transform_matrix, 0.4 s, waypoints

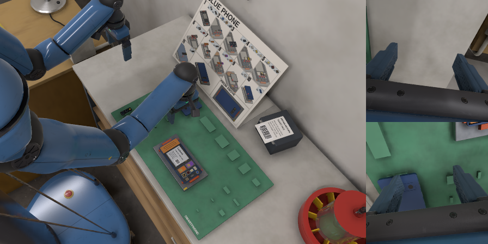R 562 -106 49, -1 -1 -100, -100 7 1, 84. L 520 215 132, 1 0 -100, 0 100 0, 94. Base. Camera 125 -563 1069, 35 36 -86, 78 -63 6
right matrix: -0.066 -0.998 -0.007 0.562 -0.998 0.066 -0.006 -0.106 0.007 0.006 -1.000 0.049; gripper: 0.084
left matrix: -1.000 0.001 0.014 0.520 0.001 1.000 0.003 0.215 -0.014 0.003 -1.000 0.132; gripper: 0.094
base: 0.000 0.000 0.000

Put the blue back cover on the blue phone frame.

right matrix: -0.065 -0.998 -0.002 0.625 -0.998 0.065 -0.003 -0.039 0.003 0.002 -1.000 0.046
left matrix: -1.000 0.001 0.013 0.520 0.001 1.000 0.002 0.216 -0.013 0.002 -1.000 0.132
